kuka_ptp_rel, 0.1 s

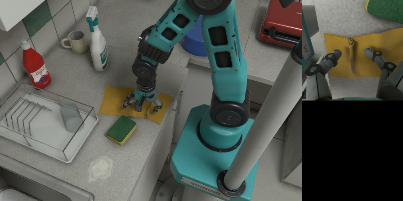R joints -8 13 145 0 22 0, 286 37 41, 0 0 -100, 99 14 0, 38, tips 0 -27 122, 19 86 108, 0 26 123, -19 86 108. Camera 47 579 833, 24 -58 -78, -92 -39 0

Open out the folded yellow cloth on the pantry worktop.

PTP_REL {A1 0.00, A2 -0.15, A3 -0.01, A4 0.00, A5 0.16, A6 0.00}
